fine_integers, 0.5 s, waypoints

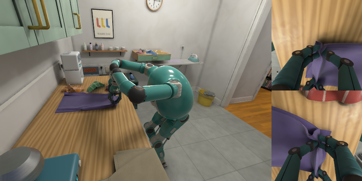R 473 -69 925, 7 0 -100, -100 0 -7, 0, tips 0 -4 143, 12 11 144, -12 10 145. L 469 67 924, 7 0 -100, 100 0 7, 3, tips 0 22 144, 12 1 145, -12 2 144. Base. Camera 542 895 1433, -24 -86 -44, -97 26 3
47272,-6876,92512,-21840,21865,-758,0,0,-413,14329,1152,1054,14445,-1152,1017,14529,46863,6741,92364,21855,21855,730,308,0,2177,14414,1152,132,14461,-1151,186,14388,0,0,0

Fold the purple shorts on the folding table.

48299,-7021,98141,-21015,21189,-2359,0,0,1765,12919,1152,-548,13696,-1151,-833,13674,47305,6744,98150,21070,21168,2285,43,0,-292,13312,1151,1948,13401,-1152,1730,13481,10,11,-2
